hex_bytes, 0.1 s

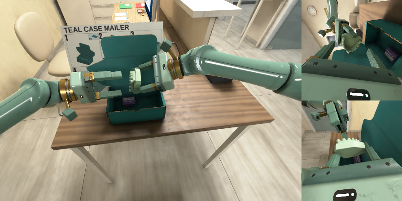R -49 287 348, -92 39 6, -7 -31 95, 69. L -105 283 319, 95 12 30, -21 93 29, 100. Base. Head -8 48. Camera 461, 0 74 67, 100 0 0

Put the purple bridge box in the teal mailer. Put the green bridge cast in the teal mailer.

8008008008008008007527FF7FF88180080080017E800800800800800
